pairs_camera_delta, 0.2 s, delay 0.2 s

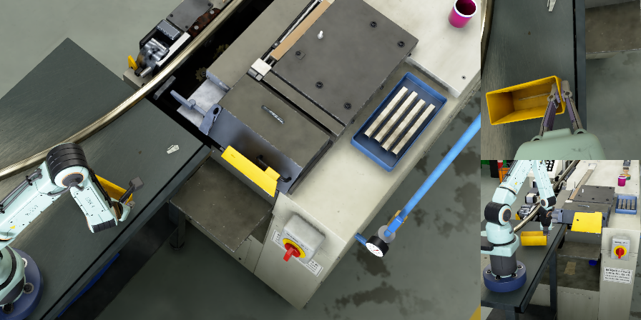R -265 103 1881, 14 -8 99, 89 45 -9, 2. Camera 1992, 8 -38 -92

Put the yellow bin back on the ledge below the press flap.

position x=+35 y=-7 z=-30 rotation rx=-0.1 ry=+0.6 rz=+1.2 grip=-2
